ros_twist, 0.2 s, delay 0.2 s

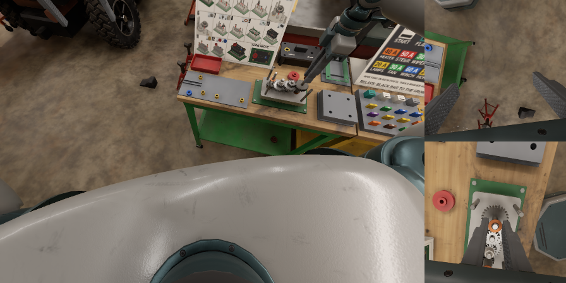R 471 -456 129, -1 0 -100, -91 40 0, 23. L 657 267 294, 0 0 -100, 0 100 0, 128. Head -10 69. Camera 110 -11 552, 35 -6 -93, -17 -98 0

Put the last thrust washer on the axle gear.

right_twist: {linear: {x: 0.000, y: -0.002, z: -0.050}, angular: {x: 0.00, y: 0.00, z: 0.00}}
right_gripper: {position: 0.000}
left_twist: {linear: {x: 0.000, y: 0.000, z: 0.000}, angular: {x: 0.00, y: 0.00, z: 0.00}}
left_gripper: {position: 0.128}
head: {pan: 0.00, tilt: 0.00}
